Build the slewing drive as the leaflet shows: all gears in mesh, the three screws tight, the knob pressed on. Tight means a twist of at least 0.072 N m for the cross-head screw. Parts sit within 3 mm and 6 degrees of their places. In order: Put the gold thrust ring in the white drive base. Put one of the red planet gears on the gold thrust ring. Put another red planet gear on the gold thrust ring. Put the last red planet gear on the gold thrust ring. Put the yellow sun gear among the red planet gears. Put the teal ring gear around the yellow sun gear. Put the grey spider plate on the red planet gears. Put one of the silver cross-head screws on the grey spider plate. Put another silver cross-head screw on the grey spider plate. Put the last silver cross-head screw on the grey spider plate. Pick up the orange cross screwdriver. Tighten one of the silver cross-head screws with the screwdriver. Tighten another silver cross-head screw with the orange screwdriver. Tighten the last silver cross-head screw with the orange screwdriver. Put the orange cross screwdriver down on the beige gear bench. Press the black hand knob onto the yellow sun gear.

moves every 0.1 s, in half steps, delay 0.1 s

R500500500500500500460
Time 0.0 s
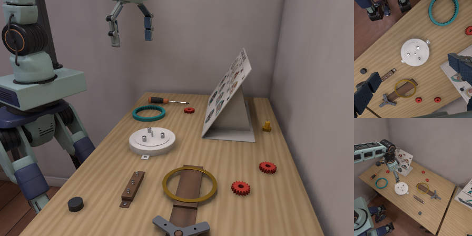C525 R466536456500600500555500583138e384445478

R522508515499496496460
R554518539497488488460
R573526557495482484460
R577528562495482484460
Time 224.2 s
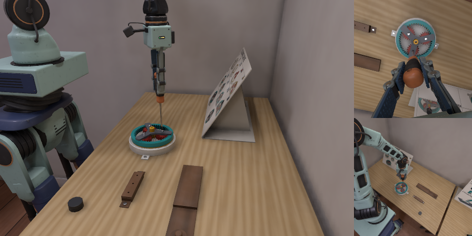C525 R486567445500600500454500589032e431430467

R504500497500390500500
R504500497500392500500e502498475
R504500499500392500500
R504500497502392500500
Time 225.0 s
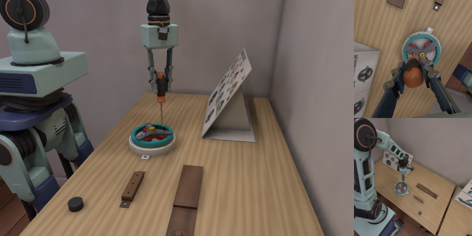C525 R489567446500600501415500447032e432429454

R501500504500398500500
R503500504500432500500
R500500500502468500500
R498498498502490500500
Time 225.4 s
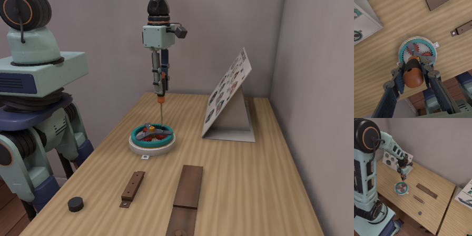C525 R488567447500600500463500407032e432429450

R500498500500498500500
hold
R500500500
R500502498
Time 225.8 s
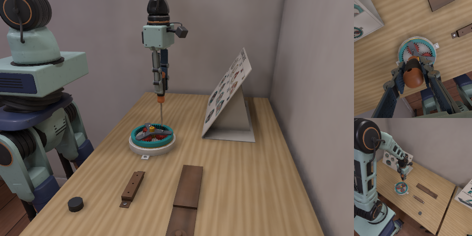C525 R488567447500600500465500406032e432428449

R502504498
R502506500
R502508500e509504492
R500508500500502500500
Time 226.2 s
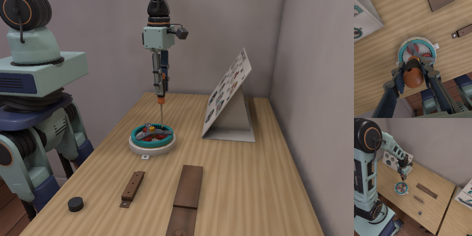C525 R489568447500600501465501406032e433429449

R500506498500514500500
R498508498500534500500
R498508500498566500500
R496508501498592500500
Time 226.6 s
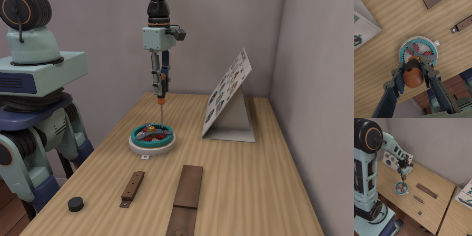C525 R489568446500600501448501415032e433429448

R497508496500604502500
R498508498500608502500
R494508499500608500500
R494508501498610500500
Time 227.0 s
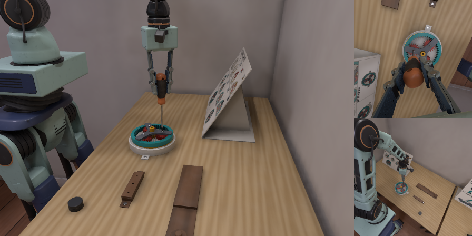C525 R489568445500600501403500476032e433429452

R494508501500608500500e504506532
R498508500500608502500
R499508504498608502500
R499508504498608502500
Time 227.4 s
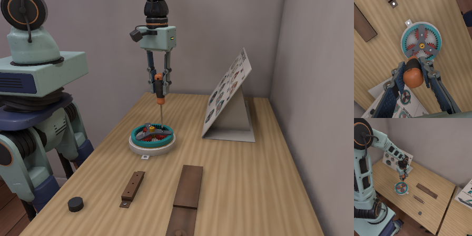C525 R487568445501600501416500554032e433429458

R496508503500608500500
R496508503500608500500e502510536
R497508505500608500500
R501506506498606502500
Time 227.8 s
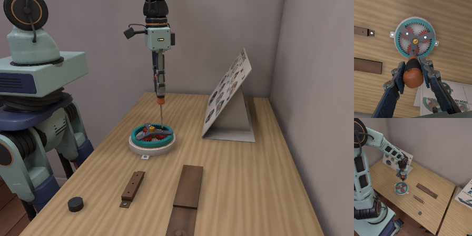C525 R486568445501600501482499598032e433431465

R501506504500608502500
R501506504500610500500e506518546
R501506504500608500500
R501506506498608500500
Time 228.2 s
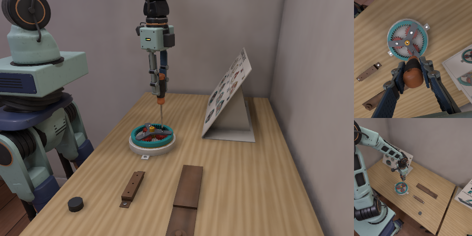C525 R486568446501600500559499581032e433433473

R505506505498608502500
R502506502500608500500e509530551
R502506502500608500500
R505506503498608500500
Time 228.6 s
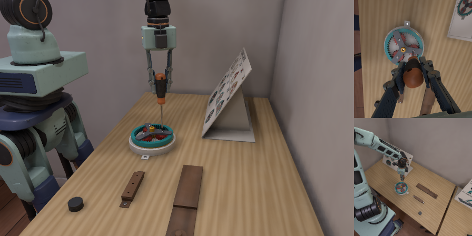C525 R486568447500600500599500513032e434438483

R506506501498608502500
R502506498500608500500e509540549
R502506498500608500500
R502506500498608500500
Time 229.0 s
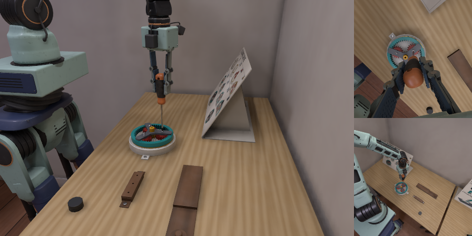C525 R487568447500600501578501437032e436444493

R502506498498608502500
R500506498498608500500
R498506498498608500500e508548543
R500506498498600502500e511558547
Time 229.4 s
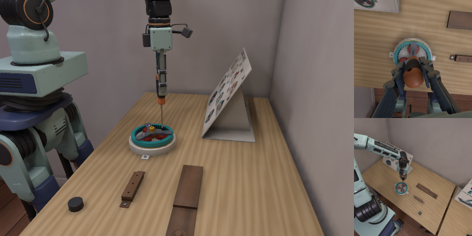C525 R488568447500600501508501400032e437452501

R500506500498568502500
R498506502498532500500e504526520
R498506500500512500500
hold
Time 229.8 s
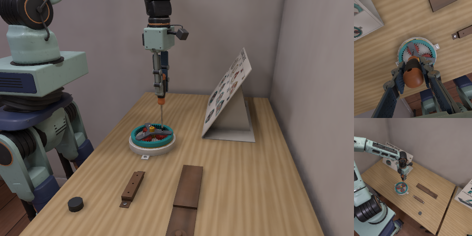C525 R488569447500600501466501406032e438460508

hold
hold
R500502500
R500498500
R500494500
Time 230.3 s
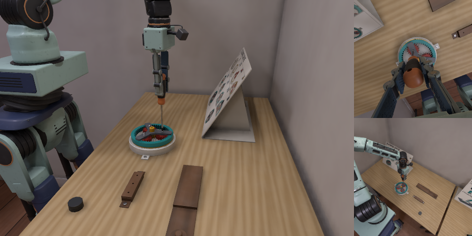C525 R489569447500600501465501406032e439460507

R498492502498492500500
R501494504498454500500
R501498504500412500500
R500500502502394500500e492462467
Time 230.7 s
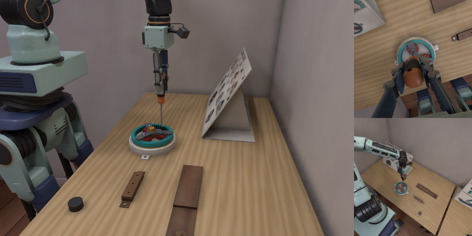C525 R488567447499600500480500402032e437458507

R500498502502392500500
R499498504500392500500
R499500504500392500500
R497500505500392500500e491462461
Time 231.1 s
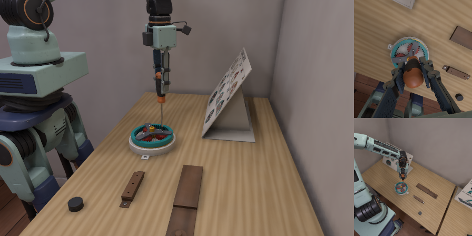C525 R488567448499600500557500418032e436450499

R496500503500390500500
R496500503500392500500e492464455
R496498499502392500500e494468454
R495498497502390500500
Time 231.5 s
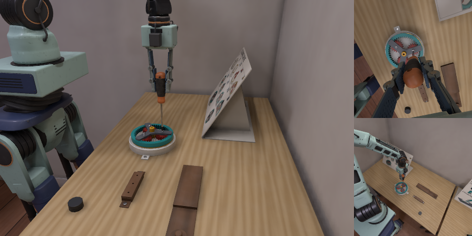C525 R487568448499600499599500486032e434441489

R496500499500392500500
R496500499500392500500
R496500499500390500500
R498498498500392500500e497482460
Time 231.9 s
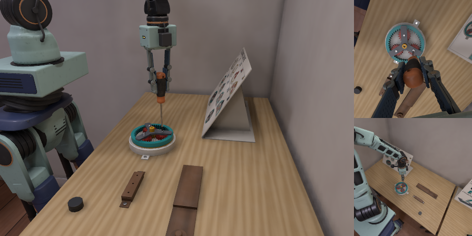C525 R486568446500600499576500565032e432435479

R499498496500392500500
R497500496500392500500
R499500494502392500500e499490464
R499498496500392500500
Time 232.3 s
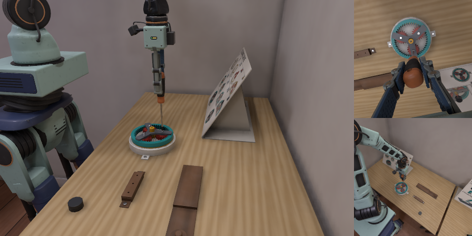C525 R486568445501600500504500600032e432431469

R503498495500392500500
R503498495500390500500
R504500497500390500500
R504500499500392500500
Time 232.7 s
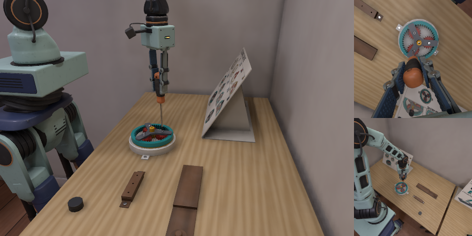C525 R487567445500600500429500571032e432430462

R504500501500392500500e502498477
R504498501500392500500
R502500500500390498500
R502500498502392498500
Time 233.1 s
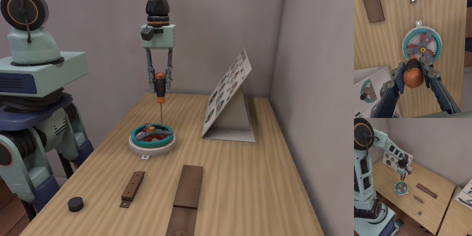C525 R488567445500600500400500495032e432429456

R502500500502390500500e503500481
R505500503500392500500
R503500504500398500500
R502500502500430500500
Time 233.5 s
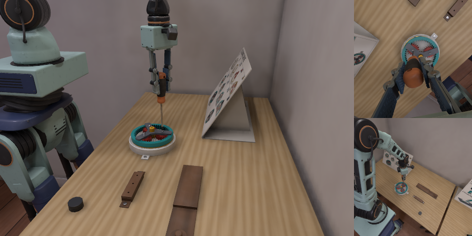C525 R489567446500600501436501423032e432429451

R500500502500468500500
R498500500500490500500
hold
R500498500500500500500
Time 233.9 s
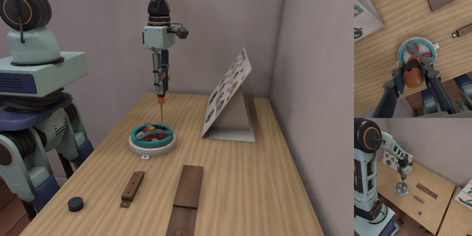C525 R489568447500600501465500406032e433429449

hold
R500500500
R500504500
R500506500
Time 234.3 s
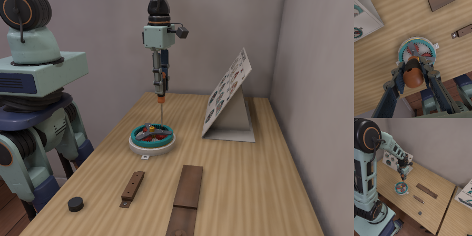C525 R489567447500600500465500406032e432429449

R502508500e506504491
R500508500500502500500
R500508500500514500500
R498510498500534500500
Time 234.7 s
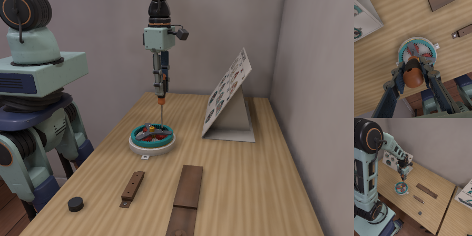C525 R489568447500600501465500407032e433429448

R498512498500564500500
R496512499500588500500
R496510499500598500500
R496510499500602500500
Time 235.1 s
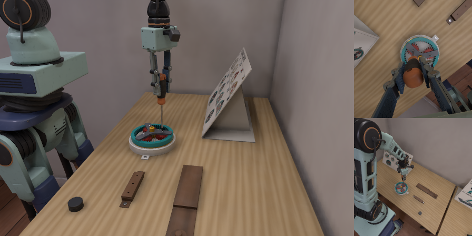C525 R489568446500600501428501430032e433429450

R498510498500602502500
R498510500500602502500
R498510502498602502500e506506533
R495510505498602500500
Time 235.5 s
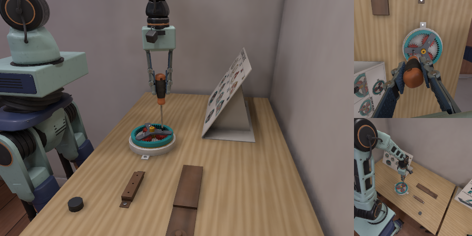C525 R488569445500600501400500499032e433429454

R494510501500602500500
R496510503500596500500
R500512502500566502500
R498512502500534500500e509506519
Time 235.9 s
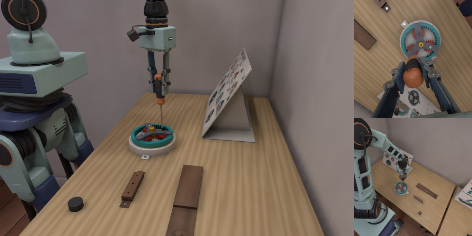C525 R487569445501600501425500566032e433430460

R496512501
R498512500500504500500
hold
hold
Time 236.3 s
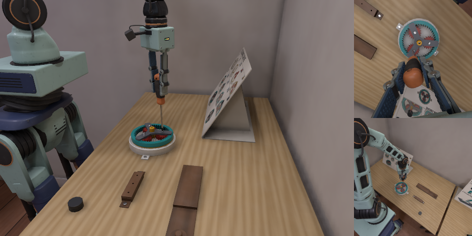C525 R487569445501600501435500576032e433430462

R500512502500548502500
R499512504500594502500
R497512509498608500500
R497512507498602500500
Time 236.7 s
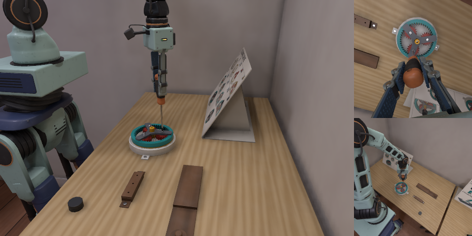C525 R487569445500600501465500594032e433431465

R499512504500572500500
R500512500502536502500e509510517
R502512498502514502500
R500512500
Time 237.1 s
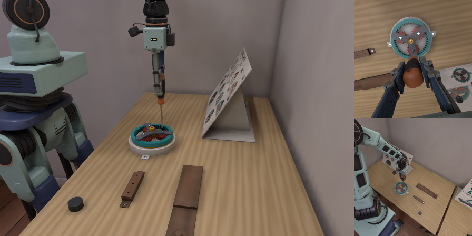C525 R486569445501600500515500599032e433432470

hold
hold
R498512502500542500500
R499510504500582500500
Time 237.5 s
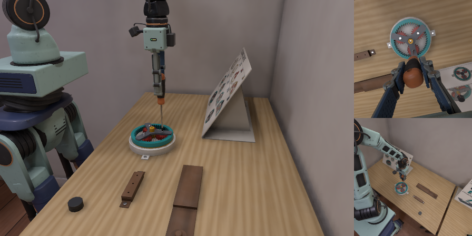C525 R486569445500600500517500598032e433432470

R501510504500598500500
R503510504500596502500e510524545
R505510503500566502500
R501510506498534500500
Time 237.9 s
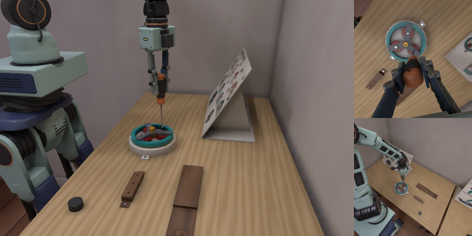C525 R486569446500600500573500569032e433435477

hold
hold
R500510498502504500500
hold
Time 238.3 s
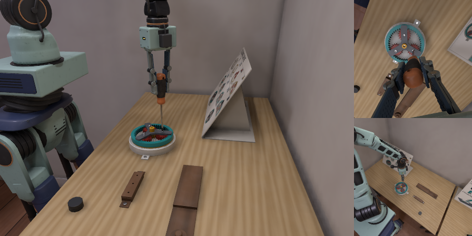C525 R486569447500600499581500558032e433436480

hold
hold
R500506502
R500498500
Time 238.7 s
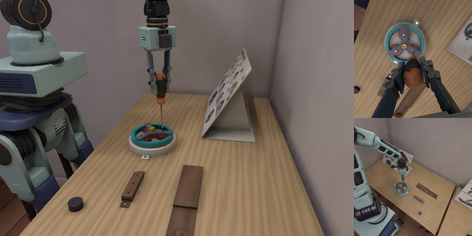C525 R486569447500600500582500558032e433436479

R500492500
R498484500500494500500
R496480499500458500500
R491484497500416500500
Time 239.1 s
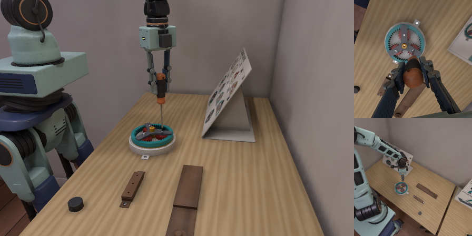C525 R486568446500600499581500559032e432435479

R491492494500398502500
R486494490500394502500e488480457
R480494489500394500500
R478494490500396500500
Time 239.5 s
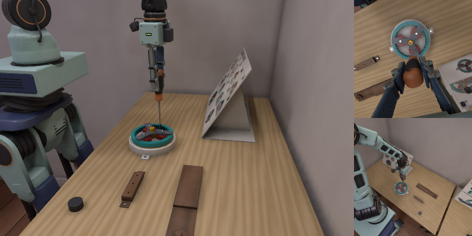C525 R484565445500600500523500597032e429430469

R477496488500394500500
R477498486500394500500
R477500486500394500500e487490472
R477500486500396500500
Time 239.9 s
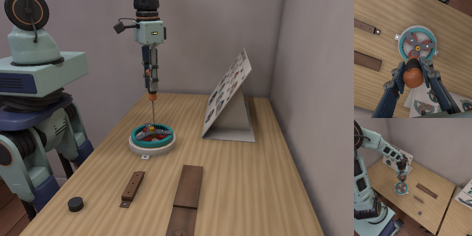C525 R480564442501600500446500584032e424426460

R477502488500394500500
R480502489500394500500
R486502492500394500500
R489504494500396500500
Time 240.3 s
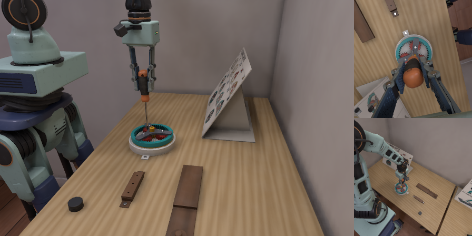C525 R475564440500600501402500518032e422424454

R493506495500394500500
R498506498500394500500
R500502502500394500500
R503500504500400500500e499500496
